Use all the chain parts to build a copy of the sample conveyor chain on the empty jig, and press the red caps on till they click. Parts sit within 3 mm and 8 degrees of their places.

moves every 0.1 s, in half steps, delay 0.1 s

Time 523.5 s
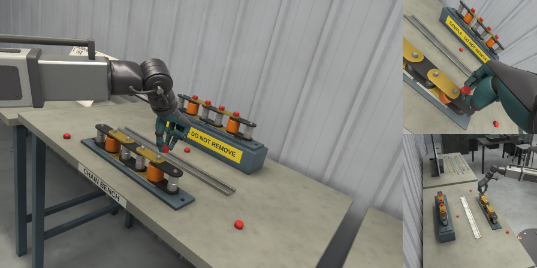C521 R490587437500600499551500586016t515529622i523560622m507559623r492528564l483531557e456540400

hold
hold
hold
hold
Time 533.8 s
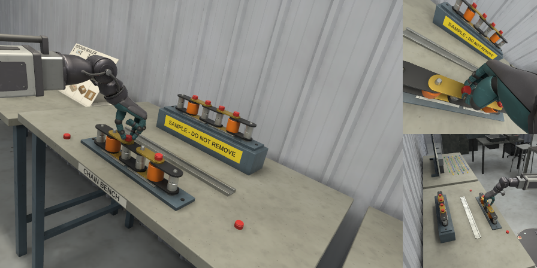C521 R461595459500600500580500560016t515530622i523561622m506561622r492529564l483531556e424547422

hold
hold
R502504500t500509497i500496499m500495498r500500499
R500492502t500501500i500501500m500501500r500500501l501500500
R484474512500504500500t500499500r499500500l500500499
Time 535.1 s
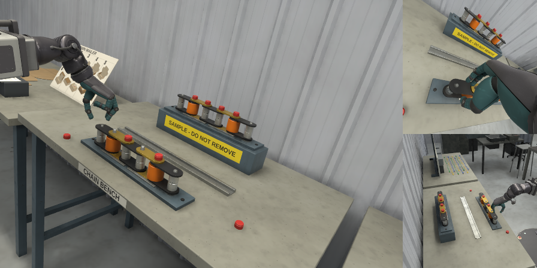C521 R426590477501600500591499542044t515518622i523577623m506577623r492530573l482531565e390544440

R396518542500516502500r499501503l500501502
R412538532500514502500l500501502
R434558522500514502500r500501502l500501502
R464566510500512502500r500501501l500501502
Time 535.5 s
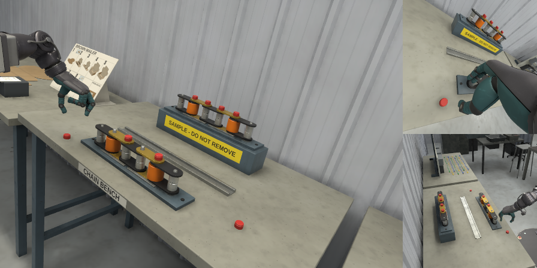C521 R405597485501600500595499530056t515512622i523583623m506583623r491530577l482532567e373550449

R488562500500508502500r500501501l500501502
R498538498500504502500l500500502
hold
hold
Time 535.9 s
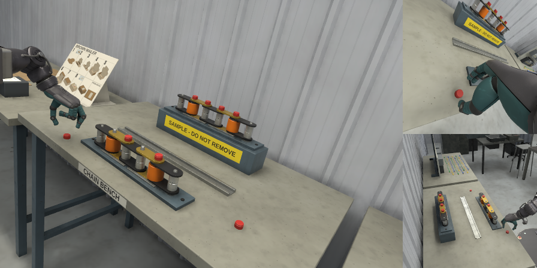C521 R402607485500600500597500525056t515512622i523583623m506583623r491531578l482533569e371557450

R504500498l500500501
hold
hold
hold
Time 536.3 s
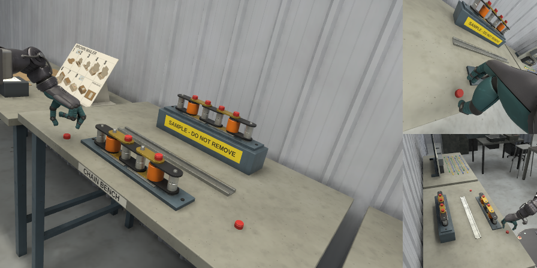C521 R402607485500600500597500525056t515512622i523583623m506583623r491532578l482532570e371557450

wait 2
R502522500t500503500i500495500m500497500
R504542502t500507500i500491500m500493500
R504548502500502500500t500510500i500488500m500490500
R504538500t500510500i500488500m500489500
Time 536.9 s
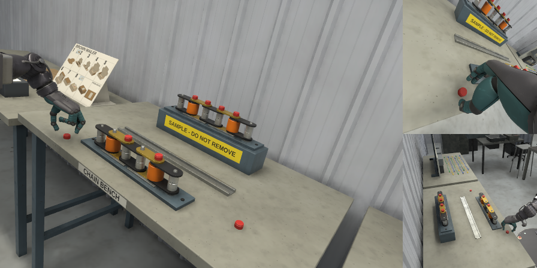C521 R402614485500600500597500525043t515518622i523575623m506577623r491532578l482532570e371562450

R504522498i500490500m500489500
Ri500490500m500489500
R502500500t499504500i500491499m500489500
Rt499507500i500496500m500495500
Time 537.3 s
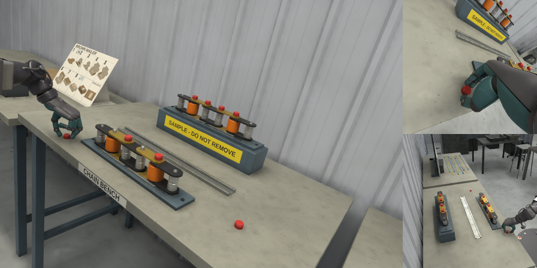C521 R402617485500600500597500524023t515525622i523562623m506563623r491532578l482532570e371565450

Rt500510500i500497500m500495500
Rt500502500m500499500
Rt500503499i500501500m500498499
Rt501510496i499497499m500494497r500499497l501500499
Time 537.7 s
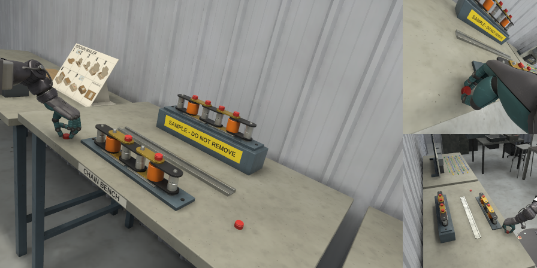C521 R402617485500600500597500524019t515528623i524561623m506562623r491532578l482532570e371564450

R502502500t502517494i499494499m499491496r500499496l501499496
Rt502519493i499492498m499490496l502499496
Ri499492498m499489496r500499496l502499496
Rt501517494i499491498r500499496l502500496
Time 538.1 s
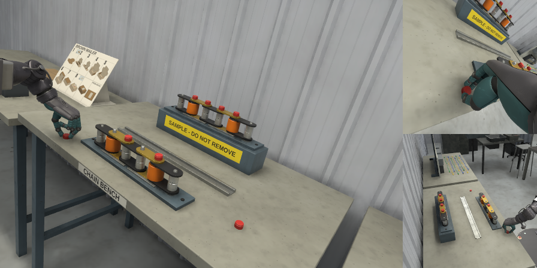C521 R402617485500600500597500524015t516530621i524560622m506561623r491531575l483531566e371565450

R504496500500498500500r500499496l501499496
R506470500500494500500r500499496l501499496
R512440500500490500500t501518494i498493498r500499496l500499496
R532420496500484500500
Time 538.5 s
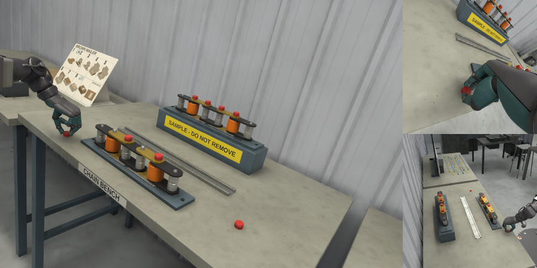C521 R403610485500600500596500528015t515530622i524559622m505560623r492529571l484530560e372559449

R556418490500480500500r500499496
R582430478500480500500r500499496l500501498
R600448470500480500500
R608458464500480500500r500500496
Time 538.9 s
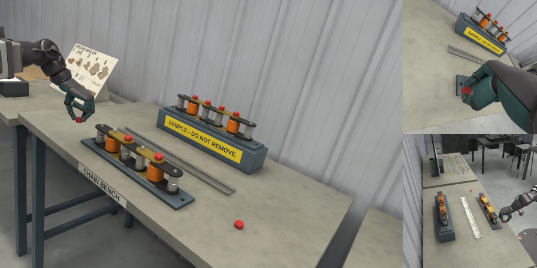C521 R419595481500600500591500542015t515530622i523559622m505560623r492528567l483531557e386547443

R606462462500480500500
R600466462500480500500
R590472464502482498500
R576484470502486498500
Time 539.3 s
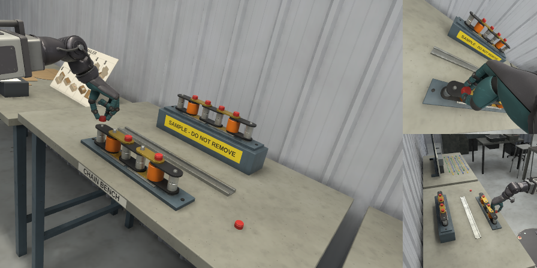C521 R440588473500600500583500556015t515530622i523559622m505560623r492528565l483531557e406541434

R558496476500490500500t500518494r500501497
R534500486500494500500
hold
hold
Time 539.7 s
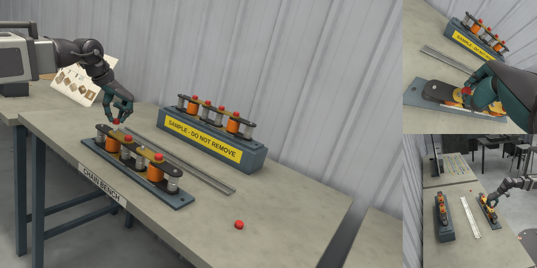C521 R448587470500600500580500560015t514530622i523559622m505560623r492529564l483531556e413541430

hold
hold
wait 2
R502514502
R502526502
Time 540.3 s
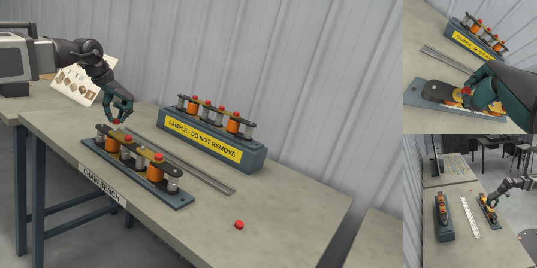C521 R448588470500600500580500560015t514530622i523559622m505560623r492529564l483531556e413542430

R502526502
R500518500
R500514500
R502514500
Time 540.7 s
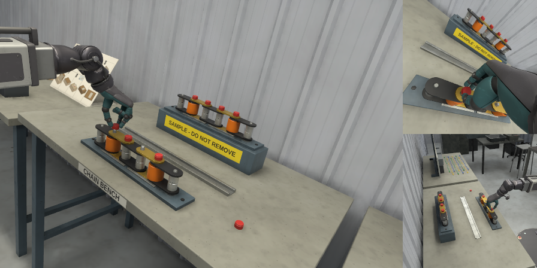C521 R447592470500600500580500560015t514530622i523559622m505560623r492529564l483531556e412545430

R502514500
R502514500
R502516500
R502516500
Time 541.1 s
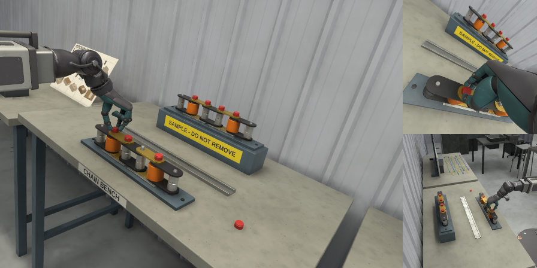C521 R447595470500600500580500560015t514530622i523559622m505560623r492529564l483531556e412547430

hold
hold
R504504500t500514496i500496499m500492497r500500499
R506492498t500505499i500499500m500497499l501500500
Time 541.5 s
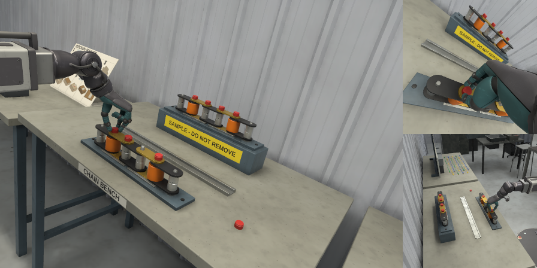C521 R447595470500600500580500560015t514529622i523559622m505560623r492529564l483531556e412547431

R516464492t500499500i500501500m500501500r499500500l500500499
R532438482r499500500l500500501
R562446462t500498500i500504501m500505501r500500502l500500502
R590474444t500495500i500508501m500508500r500499505l500500505
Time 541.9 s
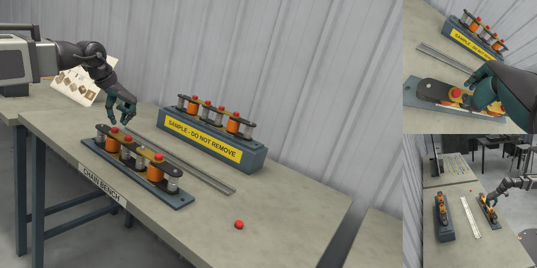C521 R454586466500600500580500560017t514529622i523560622m505561623r492529565l483531557e418540427

R606496434t501493500i500511501m501510500r500501510l500500509
R610506434t501491500i500513500m501511500l500500506
R610508434t501489500i501512500m501511500l500501508
R608508434t500489500i501512499m500512500r500502504l500502507
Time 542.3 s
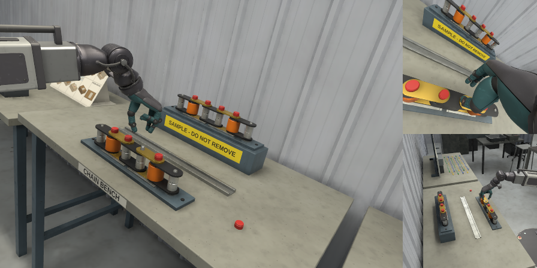C521 R477586451499600500580500560039t515520622i523574623m506574623r492530575l483531565e438539416

R606510434t500491500i500509500m500509500
R608510434t500495500m500506500l500501502
R608510434t500499500l500500502
R606510434
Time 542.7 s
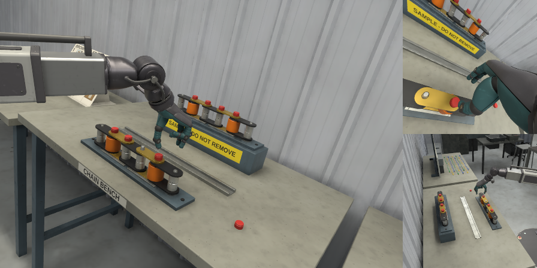C521 R501588437499600500580500560057t515511622i523583623m506583623r492531578l482532569e459541406

R606508434
R606508434
R608510434
R606510434
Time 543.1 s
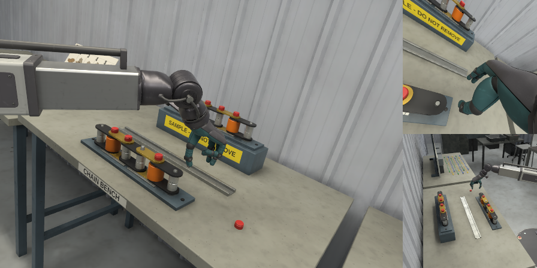C521 R524590422499600500580500560056t515512622i523583623m506583623r492531578l482532570e481542394

R606512434
R602518438
R588536446
R566556460
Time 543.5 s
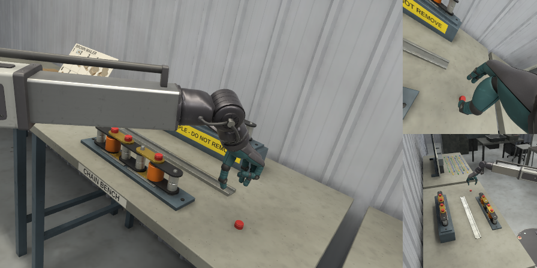C521 R545594408499600500580500560056t515512622i523583623m506583623r492531578l482532570e501546383

R536568478
R514564492
R502540500
hold
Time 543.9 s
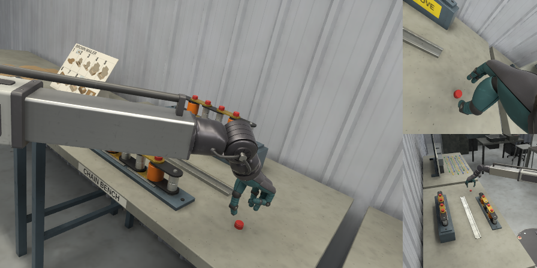C521 R551607405500600500580500560056t515512622i523583623m506583623r492531578l482532570e506557380

hold
hold
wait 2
R500500502
R498500504
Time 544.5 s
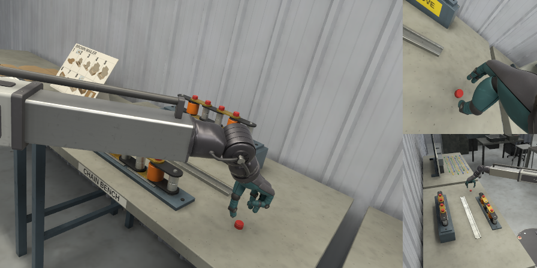C521 R550607405500600500580500560056t515512622i523583623m506583623r492531578l482532570e506557381

hold
hold
hold
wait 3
R502522500t500503500i500501500m500496500
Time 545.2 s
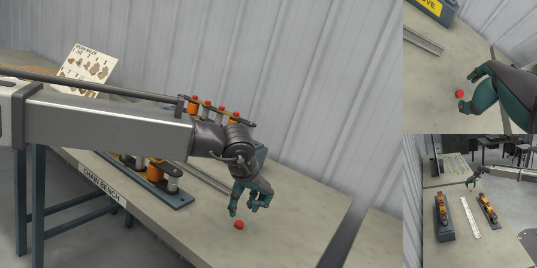C521 R550607406500600500580500560056t515512622i523583623m506583623r492531578l482532570e505557381

R502542500t500507500i500497500m500493500
R502548502t500510500i500493500m500490500
R500540502t500510500i500492500m500489500
R500522500i500493500m500488500
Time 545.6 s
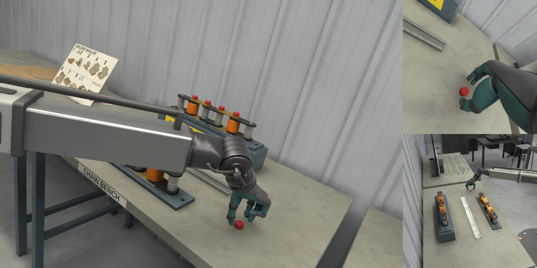C521 R550616406500600500580500560040t515521622i523577623m506573623r492531578l482532570e506565381

R500508500i500494500m500488500
Rt500503500i500493500m500489500
Rt500505500i500491500m500494500
Rt500508500i500491500m500496500
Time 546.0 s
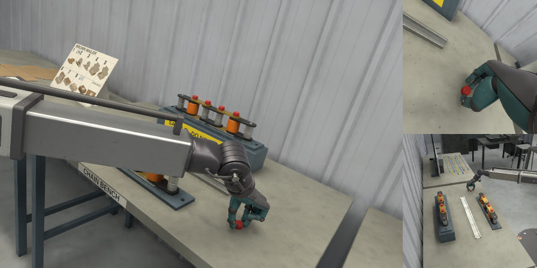C521 R550617405500600500580500560024t515525622i523569623m506560623r492531578l482532570e506565381

Ri500491499
Rt500501499i500495499m500498499
Rt500506497i500496499m500493497l500500499
Rt501513495i499494499m499490496r500499496l501499497
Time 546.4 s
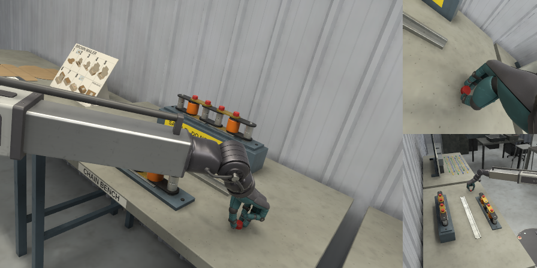C521 R550617405500600500580500560019t515527622i523562623m506560623r492531578l482532570e506565381

Rt501520493i499493498m499489495l502499496
Rt501519494r500499496
Ri499493498r500499496l502500496
R500494502r500499496l501499496
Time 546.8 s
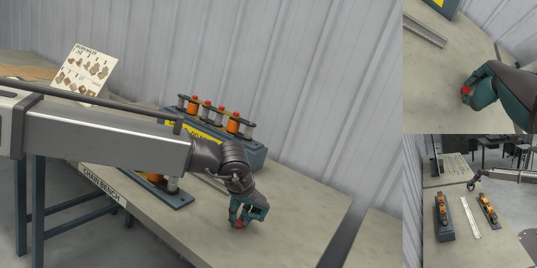C521 R550617405500600500580500560016t516529622i523561622m506559623r492530574l483531566e506565381

R494470504r500499496l501499496
R484444510r500499496l501499496
R460436524r500499496
R434440538r500499496l501500498
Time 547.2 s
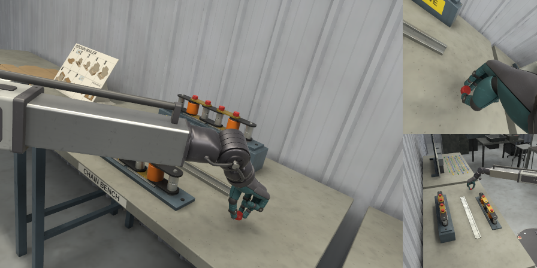C521 R546607408500600500580500560016t516529622i523561622m506559623r492529570l484530560e501557383

R416452548r500499496l500501498
R406462554
R404468556r500500496l500501499
R404470554
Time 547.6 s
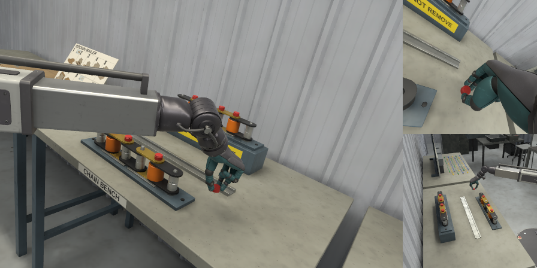C521 R526598419501600500580499559016t516529622i523561622m506559623r492528566l483530558e482549392

R404470556
R404470556
R404472556r499501497l500500499
R402470556
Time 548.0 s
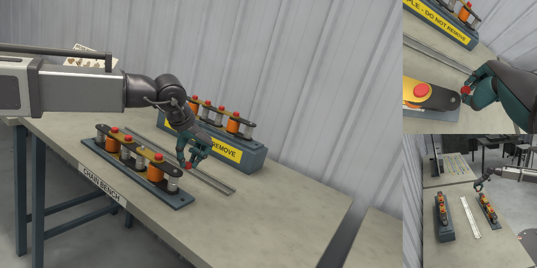C521 R505592431501600500580499559016t516529622i523561622m506559623r492528565l483531557e462544401

R404470556
R406472554
R414476550
R424484546
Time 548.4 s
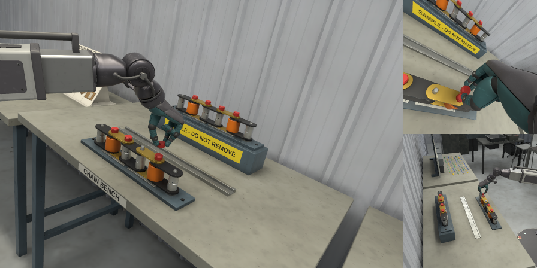C521 R484585442501600500580499559016t516529622i524561622m506559623r492529564l483531556e443539409

R442504536
R460520524
R480518512
R494506504
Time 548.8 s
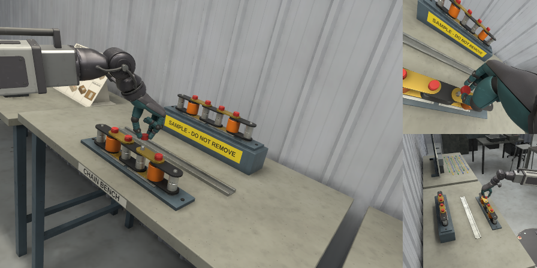C521 R475587448500600500580500560016t516529622i524561622m506559623r492529564l483531556e435541413

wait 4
R502502500
R504502500
hold
hold
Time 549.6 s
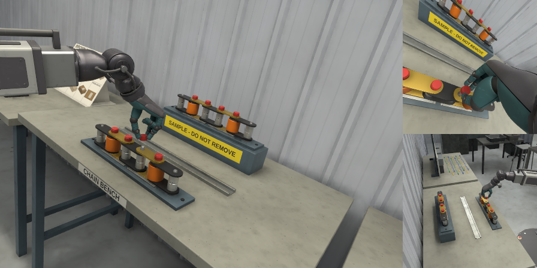C521 R475588448500600500580500560016t516529622i524561622m506559623r492529564l483531556e435541413

Rt500517494i499492498r500500499
hold
hold
hold
